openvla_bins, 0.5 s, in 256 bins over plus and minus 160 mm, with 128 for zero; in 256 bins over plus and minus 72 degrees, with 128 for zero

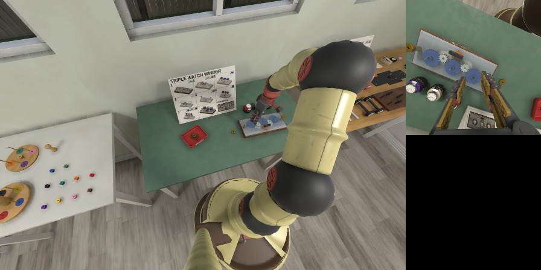R 330 -104 922, 1 47 88, -76 58 -30, 41. Base. Camera 887, 0 -47 -88

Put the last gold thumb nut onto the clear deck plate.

102 135 125 128 112 97 78 128 128 128
